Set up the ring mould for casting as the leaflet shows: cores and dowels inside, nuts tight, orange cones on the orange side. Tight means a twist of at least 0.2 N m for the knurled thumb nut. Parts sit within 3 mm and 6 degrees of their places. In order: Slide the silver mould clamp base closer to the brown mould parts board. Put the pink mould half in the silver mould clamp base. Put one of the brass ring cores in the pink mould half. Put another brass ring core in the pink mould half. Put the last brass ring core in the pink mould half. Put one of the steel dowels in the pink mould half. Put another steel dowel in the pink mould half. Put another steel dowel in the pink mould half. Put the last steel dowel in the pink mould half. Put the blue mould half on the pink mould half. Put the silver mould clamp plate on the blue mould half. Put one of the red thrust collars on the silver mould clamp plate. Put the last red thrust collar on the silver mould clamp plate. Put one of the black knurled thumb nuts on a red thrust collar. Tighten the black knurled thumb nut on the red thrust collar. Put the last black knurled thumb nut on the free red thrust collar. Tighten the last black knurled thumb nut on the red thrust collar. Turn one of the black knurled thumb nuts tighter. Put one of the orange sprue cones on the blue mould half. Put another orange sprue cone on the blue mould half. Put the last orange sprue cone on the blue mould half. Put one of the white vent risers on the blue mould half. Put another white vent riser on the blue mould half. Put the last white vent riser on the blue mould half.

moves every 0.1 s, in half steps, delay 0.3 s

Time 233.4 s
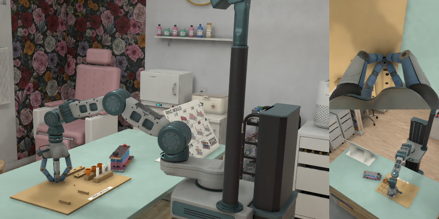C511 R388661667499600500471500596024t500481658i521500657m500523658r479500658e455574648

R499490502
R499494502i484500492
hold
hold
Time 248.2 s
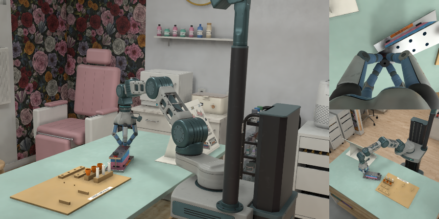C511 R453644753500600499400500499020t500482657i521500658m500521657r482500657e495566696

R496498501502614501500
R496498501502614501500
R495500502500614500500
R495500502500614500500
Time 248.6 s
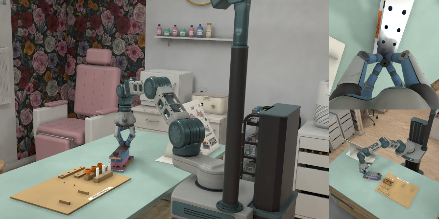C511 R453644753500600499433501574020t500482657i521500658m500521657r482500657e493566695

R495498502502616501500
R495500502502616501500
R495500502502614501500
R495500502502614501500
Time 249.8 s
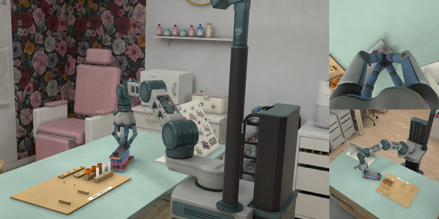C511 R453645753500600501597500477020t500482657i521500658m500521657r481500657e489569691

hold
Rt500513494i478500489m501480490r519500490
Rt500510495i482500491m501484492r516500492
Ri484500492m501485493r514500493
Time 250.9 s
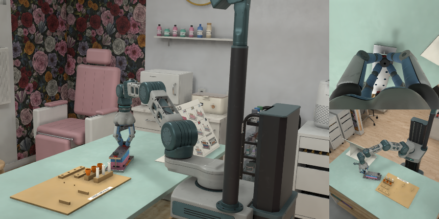C511 R453645753500600501570500429025t500479657i523500659m500524658r479500658e488570691

R500500500500498500500m500499500
R500500500500462500500
R500500500500416500500
R501500498500392500500
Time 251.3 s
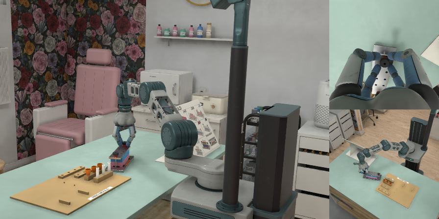C511 R453645753500600501571500429034t500474657i526500658m500527657r474500657e488570691

R501498498500386500500
R500498500500384500500
R499500502500384500500
R500500500500386500500
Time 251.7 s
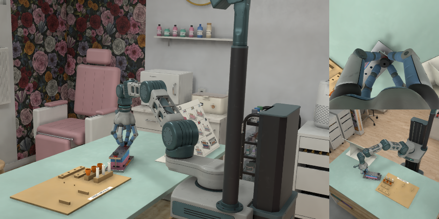C511 R453645753500600501598500482033t500474657i526500658m500527657r474500657e489569691

R501500498500386500500
R500500500500386500500
R500500500500384500500
R502500501500384500500e503498503
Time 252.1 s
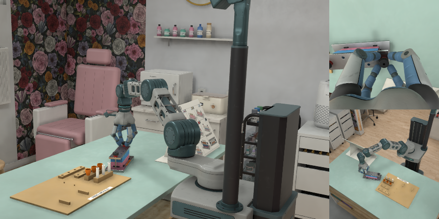C511 R452645753500600501579500562033t500474657i526500658m500527657r474500657e490568692

R502498501500386500500i499500500
R498500499500386500500
R500500500500384500500
R502500501500384500500
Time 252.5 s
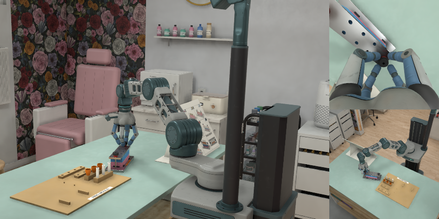C511 R453645753499600500505500600033t500474657i526500658m500527657r474500657e491566693

R500500500500386500500
R498500499500386500500
R500500500501386498500
R501500498501386498500
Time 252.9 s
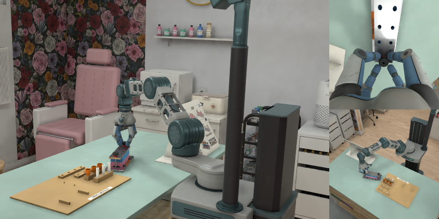C511 R452644753499600500428499570033t500474657i526500658m500527657r474500657e493566694

R501500498500384500500
R500500500500384500500
R500500500500386500500
R501500498500386500500
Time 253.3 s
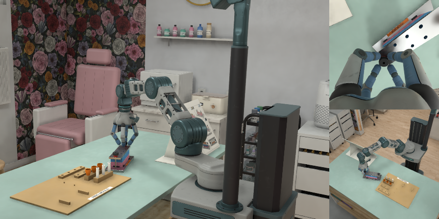C511 R452645753500600500400500504033t500474657i526500658m500527657r474500657e494565696

R500500500500384500500
R500498500500384500500
R500498500500386500500
R500500500500386500500
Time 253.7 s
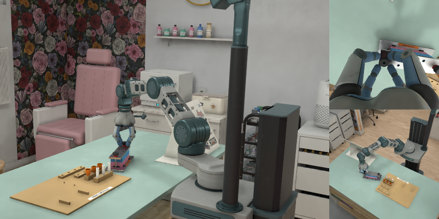C511 R453645753500600500431500427033t500474657i526500658m500527657r474500657e496566697

R500500500500388500500
R500500500502422501500
hold
R500500500500494500500
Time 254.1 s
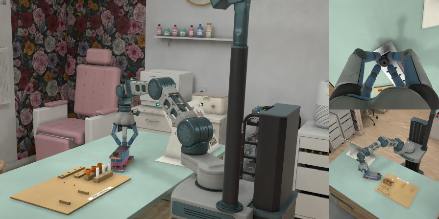C511 R453644753501600500509500400033t500474657i526500658m500527657r474500657e498567698

R500500500
hold
Rt500504500i495500500m500496500r505500500
hold
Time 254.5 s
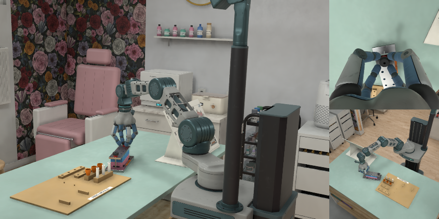C511 R453644753501600501543500410033t500474657i526500658m500527657r474500657e499567698

Rt500504500i495500500m500496500r505500500
Rt500504500i499500500m500496500r505500500
Rt500504500m500496500r505500500
Rt500499500i500500499m500495500r500500499
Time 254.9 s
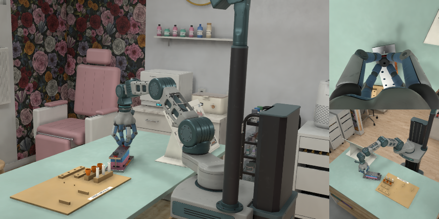C511 R453645753501600500543500410027t500478657i522500658m500523657r478500657e499567698

Rt500504498i491500496m500494497r507500496
Rt500509495i483500492m500487493r515500492
Rt500515493i477500489m500480489r522500489
Rt500513493i478500489r521500489
R500498500500518500500
R500500500500562500500
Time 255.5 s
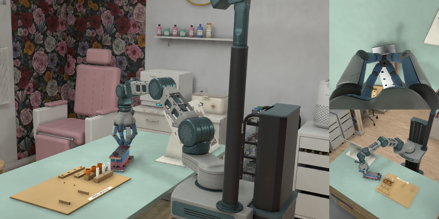C511 R453645753501600500543500410022t500479657i521500657m500520658r480500657e499567698

R500500500500598500500t500512494
R500500500500614500500
R500500500500616500500
R498500499500616500500
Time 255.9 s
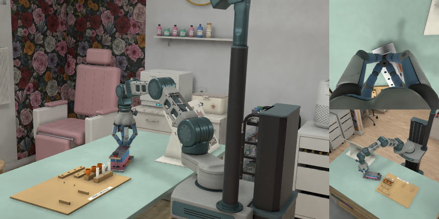C511 R453645753501600500515500401020t500481656i520500657m500520657r481500657e498567698

R498500499500614500500
R498500499500614500500
R498500499500616500500
R498500499500616500500
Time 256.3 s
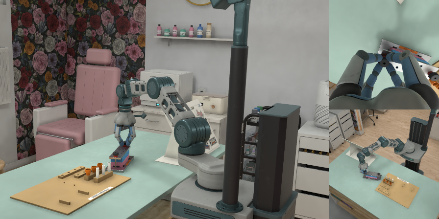C511 R453645753500600500435500424020t500480656i520500657m500520657r481500657e497566697

R498500499500614500500
R498500499500614500500
R498500499500616500500
R498500499500616500500
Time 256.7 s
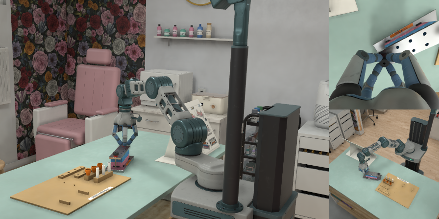C511 R453645753500600499400500498020t500480656i520500657m500520657r481500657e495565696

R497500501500614500500
R497500501500614500500
R497500501500616500500
R496500501500616500500
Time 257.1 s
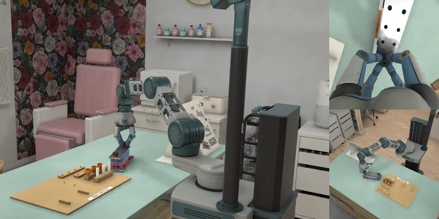C511 R453645753499600500433500574020t500480656i520500657m500520657r481500657e493565694

R496500501500616500500
R496500501500614500500
R496500501500614500500
R496500501502616501500
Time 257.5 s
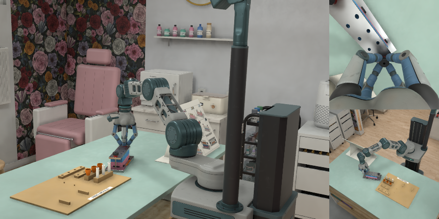C511 R453645753500600500511500599020t500480656i520500657m500520657r481500657e491567693

R496500501502616501500
R496500501502614501500i480499489m500480489r520499489
R497500501500614500500
R497500501500616500500
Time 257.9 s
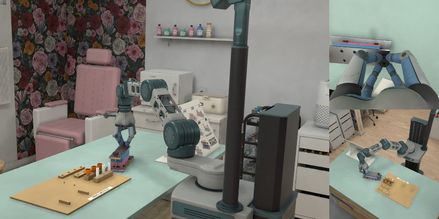C511 R453645753500600500576500565020t500480656i520500657m500520657r481500657e490568692

R497500501500616500500
R497500501502614501500
R497500501502596501500
R497500501500554500500
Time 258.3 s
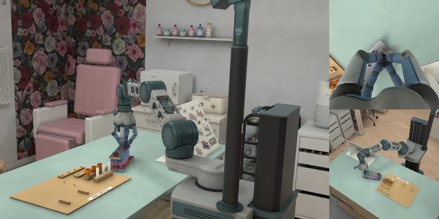C511 R453645753500600500599500486020t500481656i520500657m500520657r481500657e488570691

R497500501500518500500
hold
Ri479499490r520499490
Rt500510495i482499491m500483490r517499491
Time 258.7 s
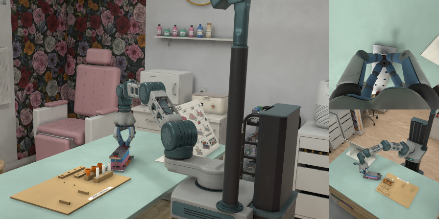C511 R453645753501600500570500428020t500481656i520500657m500520657r481500657e488571691

Rt500504499i492500497m500493497r507500497
Rt500499500i501500500m500501500r499500500
Rt500497500i503500500m500503500r497500500
Rt500496500i503500500m500503500r497500500
R499500502
Rt500499500
hold
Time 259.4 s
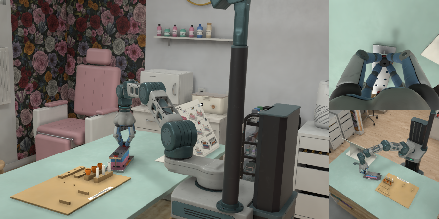C511 R453645753500600501569500428024t500479657i523500658m500522657r479500657e488571690

R500500500500496500500
R500500500500462500500
R500500500500418500500
R502500501500392500500
